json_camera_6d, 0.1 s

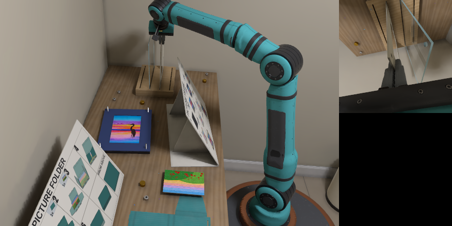R -36 -340 1612, 0 42 91, -100 -6 2, 2. Base. Camera 1001, 4 -79 -61
{"arm": {"position": [-0.036, -0.340, 1.612], "rotation": [-0.065, 0.905, -0.421, -0.998, -0.061, 0.024], "gripper": 0.002}, "base": [0.000, 0.000, 0.000]}

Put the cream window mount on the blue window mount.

{"arm": {"position": [-0.035, -0.366, 1.592], "rotation": [-0.061, 0.906, -0.418, -0.998, -0.058, 0.022], "gripper": 0.000}, "base": [0.000, 0.000, 0.000]}
